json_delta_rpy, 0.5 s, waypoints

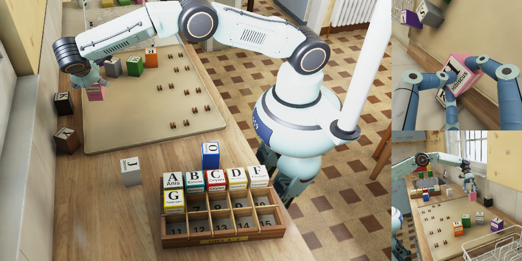R 657 -199 137, -10 -63 -77, 13 76 -64, 30, tips 0 -8 137, 30 4 144, -30 4 144. Base. Camera 577 780 764, -21 -70 -68, -96 28 0

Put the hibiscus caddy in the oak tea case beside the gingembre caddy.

{"arm": {"position": {"x": -54.1, "y": 130.0, "z": 44.0}, "rotation": {"roll": 1.2, "pitch": 1.6, "yaw": -0.1}, "grip": 0.11, "thumb": {"thumb_x": 0.0, "thumb_y": 0.1, "thumb_z": 0.5}, "index": {"index_x": -35.9, "index_y": -7.5, "index_z": -17.5}, "middle": {"middle_x": 35.9, "middle_y": -7.7, "middle_z": -17.5}}, "base": {"forward": -0.1, "left": -0.2, "turn_left": 0.0}}
